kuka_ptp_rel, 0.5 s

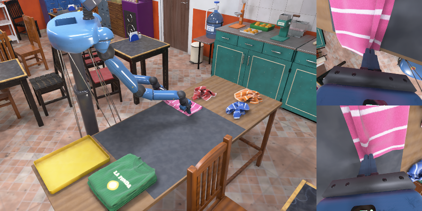R joints 15 26 58 16 -63 51, 659 -318 827, 41 14 -90, 85 29 44, 2. L joints -35 17 72 -21 -74 147, 547 -15 829, 41 14 -90, -85 -29 -44, 2. Torso joints 744. Base. Camera -120 -1742 1981, 28 78 -56, 93 -36 -3

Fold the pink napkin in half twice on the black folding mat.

R: PTP_REL {A1 -0.35, A2 0.97, A3 -0.84, A4 0.11, A5 -0.06, A6 0.14}
R: GRIP(23.8)
L: PTP_REL {A1 0.65, A2 0.65, A3 -0.51, A4 0.14, A5 0.13, A6 -0.62}
L: GRIP(24.3)
